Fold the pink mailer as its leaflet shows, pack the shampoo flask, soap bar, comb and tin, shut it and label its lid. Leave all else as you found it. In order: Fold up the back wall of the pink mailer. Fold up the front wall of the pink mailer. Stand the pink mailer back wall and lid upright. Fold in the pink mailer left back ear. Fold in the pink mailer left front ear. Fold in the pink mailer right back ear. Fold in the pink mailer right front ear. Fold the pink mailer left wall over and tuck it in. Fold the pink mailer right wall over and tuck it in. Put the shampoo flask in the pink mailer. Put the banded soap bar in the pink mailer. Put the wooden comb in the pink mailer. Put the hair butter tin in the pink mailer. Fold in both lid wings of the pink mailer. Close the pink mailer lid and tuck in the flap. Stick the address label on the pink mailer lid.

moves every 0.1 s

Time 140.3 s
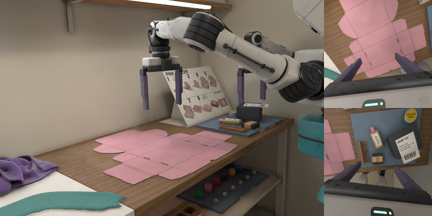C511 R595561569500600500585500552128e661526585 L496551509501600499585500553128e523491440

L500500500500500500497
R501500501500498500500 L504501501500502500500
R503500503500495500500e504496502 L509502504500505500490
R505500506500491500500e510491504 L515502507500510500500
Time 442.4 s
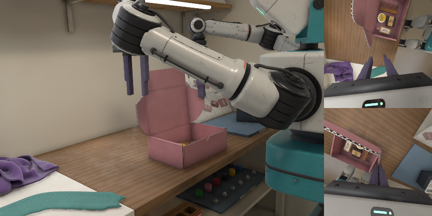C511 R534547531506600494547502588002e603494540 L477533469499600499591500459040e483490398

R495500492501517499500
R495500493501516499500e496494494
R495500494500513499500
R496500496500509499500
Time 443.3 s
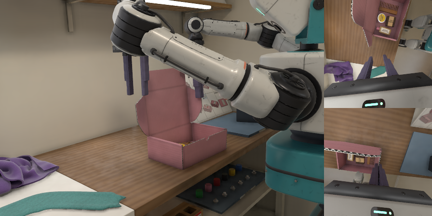C511 R531547527506600494570500571002e601492538 L477533469499600499591500459040e483490399

R499500498500504500500
R497500497500508499500
R495500495501512499500
R493500494501516499500
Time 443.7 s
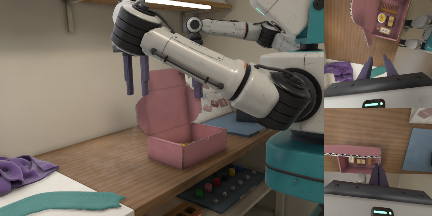C511 R530547526507600494576499565002e600491537 L477533469499600499591500459040e483490399

R492500494501517499500
R492500494501517499500
R491500495501518499500
R491500496501518499500e492495492
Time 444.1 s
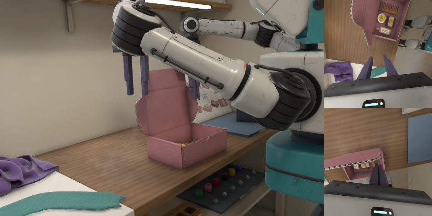C511 R527547523507600494592496540002e596491534 L477533469499600499591500459040e483490399

R491500497501517499500
R491500498502517499500
R491501498501517499500
R491501499502517499500
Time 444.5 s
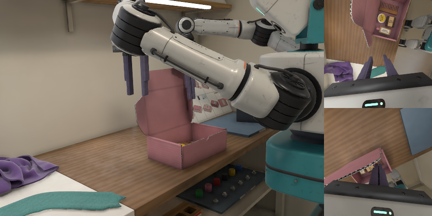C511 R523547522507600493599494514002e592490531 L477533469499600499591500459040e483490398

R490500499502517499500
R490500500502518499500
R490501500501518499500
R491501501501517500500e493498492
